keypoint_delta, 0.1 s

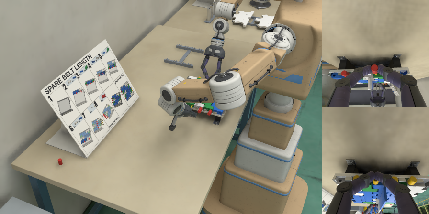R 223 907 1393, -21 86 -46, 91 0 -42, 0, tips 0 -8 146, 0 4 147. L 103 906 1127, 30 71 64, -91 1 41, 7, tips 0 11 145, 0 -13 146. Base. Camera 1830, 0 61 79, 100 0 0

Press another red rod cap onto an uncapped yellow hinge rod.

R500500500500500500500500500t500506498i500491496 L501500501506500498494500504t500484492i500523489 B500500500
